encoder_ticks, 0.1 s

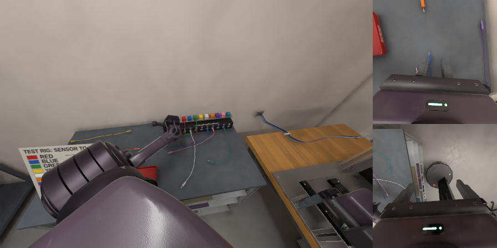R joints 147 46 -116 137 -74 39 -148, 325 -157 1238, 0 0 -100, -56 -83 0, 110. L joints 2 31 -3 85 54 -100 72, 395 526 917, -17 39 -91, 81 58 10, 30. Torso joints 870. Base. Head 42 45. Camera 115 56 1584, 52 47 -71, 67 -74 0
3726,2568,734,3603,1206,2491,359,110,2068,2404,2018,3017,2665,911,2864,30,870,0,0,2048,2527,2561

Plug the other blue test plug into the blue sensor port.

3726,2568,733,3602,1206,2491,359,110,2093,2376,2064,2953,2662,906,2857,30,870,0,0,2048,2527,2561
